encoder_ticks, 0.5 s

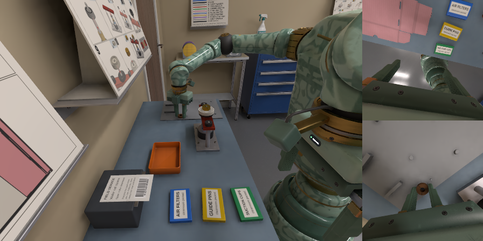R joints 97 46 -103 87 -118 90 -45, 546 -284 19, 0 0 -100, -87 49 0, 29. L joints 101 69 -73 136 -122 128 -156, 346 272 188, 0 0 -100, 0 -100 0, 110. Torso joints 280. Base. Camera 531 438 434, 2 -85 -53, -100 1 -4
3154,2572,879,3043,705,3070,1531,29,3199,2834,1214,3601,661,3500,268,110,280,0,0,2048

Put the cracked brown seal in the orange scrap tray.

3174,2575,880,3055,708,3090,1528,19,3199,2834,1214,3601,662,3499,268,110,280,0,0,2048
